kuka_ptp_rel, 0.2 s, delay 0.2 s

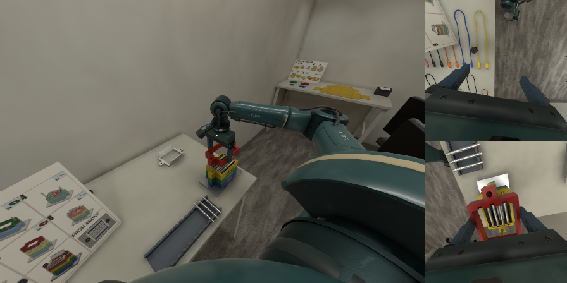R joints 72 65 -73 103 -97 93 -65, 443 -336 179, 0 0 -100, 98 21 0, 91. L joints 91 138 -85 140 -86 94 -88, 131 459 227, 0 0 -100, -100 0 0, 110. Torso joints 440. Base. Head -36 37. Camera 99 -51 582, 64 -47 -61, -59 -81 0

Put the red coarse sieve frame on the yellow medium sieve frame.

R: PTP_REL {A1 -1.38, A2 -0.08, A3 -0.53, A4 -0.20, A5 -0.97, A6 -1.63, A7 -0.09}
R: GRIP(74.9)
L: PTP_REL {A1 -0.01, A2 -0.03, A3 0.03, A4 0.02, A5 0.01, A6 0.02, A7 0.05}
